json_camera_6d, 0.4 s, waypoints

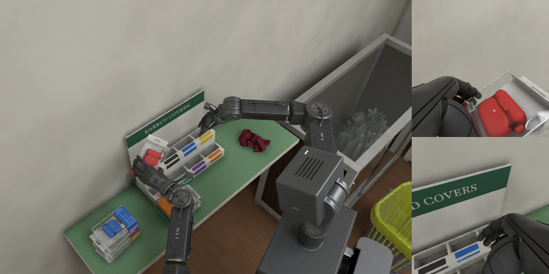R -19 -28 1459, -58 71 40, 0 -49 87, 55, tips 13 6 105, 17 74 106, 3 74 105, -11 74 102, -23 75 92. L -203 94 1325, -34 -38 86, 77 40 49, 81, tips 12 12 102, 18 -84 105, 4 -82 106, -11 -82 102, -23 -84 88. Base. Camera 2207, 3 -65 -76
{"right": {"position": [-0.019, -0.028, 1.459], "rotation": [-0.815, -0.505, -0.286, 0.000, -0.493, 0.870], "gripper": 0.055, "thumb": [0.013, 0.006, 0.105], "index": [0.017, 0.074, 0.106], "middle": [0.003, 0.074, 0.105], "ring": [-0.011, 0.074, 0.102], "little": [-0.023, 0.075, 0.092]}, "left": {"position": [-0.203, 0.094, 1.325], "rotation": [0.533, -0.832, -0.156, 0.773, 0.404, 0.488], "gripper": 0.081, "thumb": [0.012, 0.012, 0.102], "index": [0.018, -0.084, 0.105], "middle": [0.004, -0.082, 0.106], "ring": [-0.011, -0.082, 0.102], "little": [-0.023, -0.084, 0.088]}, "base": [0.000, 0.000, 0.000]}

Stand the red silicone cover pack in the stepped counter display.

{"right": {"position": [-0.101, -0.016, 1.379], "rotation": [-0.721, -0.569, -0.396, -0.171, -0.407, 0.897], "gripper": 0.056, "thumb": [0.013, 0.005, 0.104], "index": [0.017, 0.074, 0.106], "middle": [0.003, 0.074, 0.106], "ring": [-0.011, 0.074, 0.102], "little": [-0.023, 0.075, 0.092]}, "left": {"position": [-0.203, 0.094, 1.325], "rotation": [0.533, -0.832, -0.156, 0.773, 0.404, 0.489], "gripper": 0.067, "thumb": [0.009, 0.000, 0.104], "index": [0.018, -0.078, 0.106], "middle": [0.004, -0.069, 0.106], "ring": [-0.010, -0.076, 0.102], "little": [-0.023, -0.081, 0.089]}, "base": [0.000, 0.000, 0.000]}
